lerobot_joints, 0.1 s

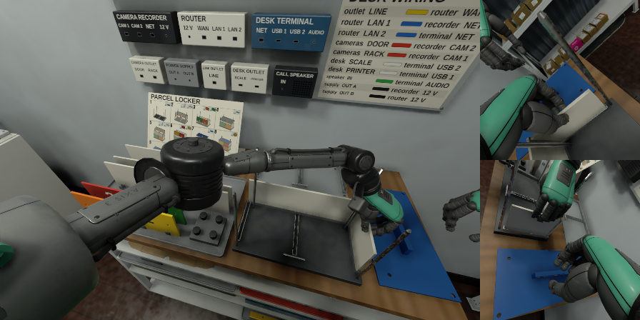R joints 47 80 -53 89 116 -62 -64, 448 -400 192, 0 0 -100, 50 87 0, 25, tips 15 27 124, 21 67 126, 4 67 125, -12 67 122, -27 70 109. L joints 75 -7 -91 55 101 -52 -45, 435 -225 139, 0 -1 -100, 13 99 -1, 1, tips 15 -39 125, 20 -56 125, 4 -54 125, -12 -52 121, -28 -52 109. Torso joints 350. Base. Head 15 40. Camera 97 22 615, 72 20 -67, 27 -96 -1
{"right_j1.pos": 47.3, "right_j2.pos": 80.4, "right_j3.pos": -53.5, "right_j4.pos": 88.9, "right_j5.pos": 116.3, "right_j6.pos": -62.4, "right_j7.pos": -63.8, "right_grip.pos": 26, "right_thumb_x.pos": 14.8, "right_thumb_y.pos": 26.9, "right_thumb_z.pos": 124.3, "right_index_x.pos": 20.9, "right_index_y.pos": 66.7, "right_index_z.pos": 125.7, "right_middle_x.pos": 4.1, "right_middle_y.pos": 66.6, "right_middle_z.pos": 125.4, "right_ring_x.pos": -12.4, "right_ring_y.pos": 67.0, "right_ring_z.pos": 121.7, "right_little_x.pos": -27.5, "right_little_y.pos": 69.6, "right_little_z.pos": 109.4, "left_j1.pos": 74.9, "left_j2.pos": -7.1, "left_j3.pos": -90.7, "left_j4.pos": 54.9, "left_j5.pos": 101.2, "left_j6.pos": -51.9, "left_j7.pos": -45.3, "left_grip.pos": 1, "left_thumb_x.pos": 15.1, "left_thumb_y.pos": -38.9, "left_thumb_z.pos": 124.7, "left_index_x.pos": 20.1, "left_index_y.pos": -55.7, "left_index_z.pos": 125.3, "left_middle_x.pos": 3.8, "left_middle_y.pos": -54.5, "left_middle_z.pos": 125.3, "left_ring_x.pos": -11.9, "left_ring_y.pos": -52.5, "left_ring_z.pos": 121.4, "left_little_x.pos": -27.6, "left_little_y.pos": -52.1, "left_little_z.pos": 109.2, "t1.pos": 350.1, "forward.pos": 0.0, "left.pos": 0.0, "turn_left.pos": 0.0, "pan.pos": 15.4, "tilt.pos": 40.0}

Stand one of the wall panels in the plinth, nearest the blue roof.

{"right_j1.pos": 47.4, "right_j2.pos": 80.4, "right_j3.pos": -53.5, "right_j4.pos": 88.8, "right_j5.pos": 116.3, "right_j6.pos": -62.5, "right_j7.pos": -63.9, "right_grip.pos": 25, "right_thumb_x.pos": 14.6, "right_thumb_y.pos": 27.3, "right_thumb_z.pos": 124.4, "right_index_x.pos": 20.9, "right_index_y.pos": 66.7, "right_index_z.pos": 125.9, "right_middle_x.pos": 4.1, "right_middle_y.pos": 66.8, "right_middle_z.pos": 125.7, "right_ring_x.pos": -12.5, "right_ring_y.pos": 67.0, "right_ring_z.pos": 121.7, "right_little_x.pos": -27.3, "right_little_y.pos": 69.8, "right_little_z.pos": 109.3, "left_j1.pos": 74.4, "left_j2.pos": -7.7, "left_j3.pos": -90.4, "left_j4.pos": 53.5, "left_j5.pos": 101.6, "left_j6.pos": -52.2, "left_j7.pos": -46.3, "left_grip.pos": 0, "left_thumb_x.pos": 14.7, "left_thumb_y.pos": -52.3, "left_thumb_z.pos": 120.5, "left_index_x.pos": 19.8, "left_index_y.pos": -46.1, "left_index_z.pos": 121.6, "left_middle_x.pos": 4.3, "left_middle_y.pos": -50.9, "left_middle_z.pos": 123.4, "left_ring_x.pos": -12.4, "left_ring_y.pos": -51.2, "left_ring_z.pos": 121.0, "left_little_x.pos": -27.5, "left_little_y.pos": -52.0, "left_little_z.pos": 109.2, "t1.pos": 350.0, "forward.pos": 0.0, "left.pos": 0.0, "turn_left.pos": 0.0, "pan.pos": 15.4, "tilt.pos": 40.0}
